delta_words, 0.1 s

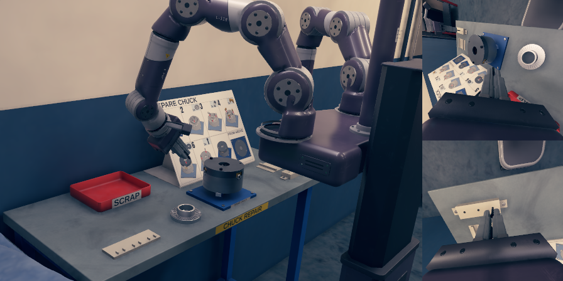R 334 543 1550, 0 100 0, -65 0 -76, 9. L -49 425 1204, 47 71 53, -47 70 -53, 4. Base. Camera 616, 2 30 95, 100 -7 0

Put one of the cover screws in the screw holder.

R down 9 cw 1 close 9 L right 0 tipaway 0 close 4 B500500500
